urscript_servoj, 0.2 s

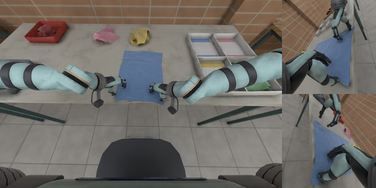R joints 102 65 -105 139 46 -54 92, 405 -77 13, 2 3 -100, 70 71 4, 53, tips 12 6 104, 18 72 105, 4 72 105. L joints 89 75 -84 140 63 -57 73, 418 107 46, 3 -3 -100, -71 71 -5, 45, tips 12 -11 104, 18 -68 105, 3 -68 105. Torso joints 155. Base. Head 0 49. Camera 191 1 446, 46 0 -89, 0 -100 0
servoj([1.7824, 1.1299, -1.8245, 2.4236, 0.8110, -0.9437, 1.6114]) # right
rq_move(87) # right
set_thumb([0.012, 0.006, 0.104]) # right
set_index([0.018, 0.072, 0.105]) # right
set_middle([0.004, 0.072, 0.105]) # right
servoj([1.5546, 1.3016, -1.4633, 2.4435, 1.0964, -0.9934, 1.2715]) # left
rq_move(113) # left
set_thumb([0.012, -0.011, 0.104]) # left
set_index([0.018, -0.068, 0.105]) # left
set_middle([0.003, -0.068, 0.105]) # left
set_torso([0.155])
set_base([0.000, 0.000, 0.0000])
set_head([0.0003, 0.8493])

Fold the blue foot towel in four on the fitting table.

servoj([1.7431, 1.1320, -1.8202, 2.4202, 0.7530, -0.9422, 1.6236]) # right
rq_move(100) # right
set_thumb([0.012, 0.011, 0.104]) # right
set_index([0.018, 0.070, 0.105]) # right
set_middle([0.004, 0.070, 0.105]) # right
servoj([1.5590, 1.3014, -1.4621, 2.4436, 1.1015, -0.9956, 1.2714]) # left
rq_move(114) # left
set_index([0.018, -0.067, 0.105]) # left
set_torso([0.154])
set_base([0.000, 0.000, -0.0002])
